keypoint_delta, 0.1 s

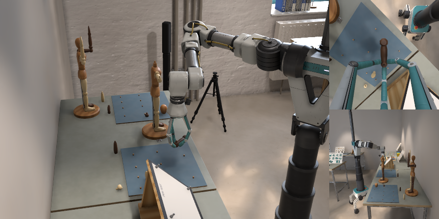R 45 899 1381, -1 100 -1, 39 0 -92, 16, tips 0 -15 199, 13 7 199, -12 7 199. Base. Camera 1050, 0 47 88, 100 0 0

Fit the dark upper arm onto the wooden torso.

R478445527515501487487501512t500511496i487490494m512493495 B500500500
